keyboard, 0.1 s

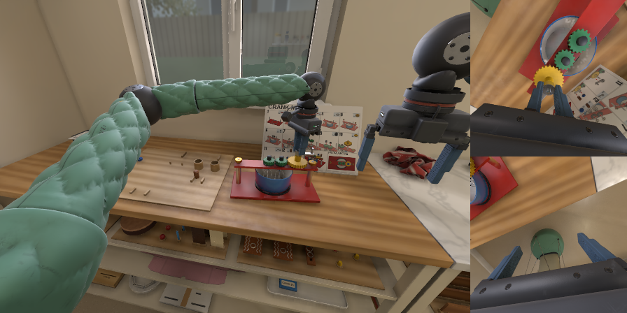R 320 201 313, 0 100 0, 93 0 -37, 110. L 225 292 589, 0 100 0, -31 0 95, 22. Base. Camera 462, 0 48 88, 100 0 0

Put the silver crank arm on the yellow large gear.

L> f1 x9
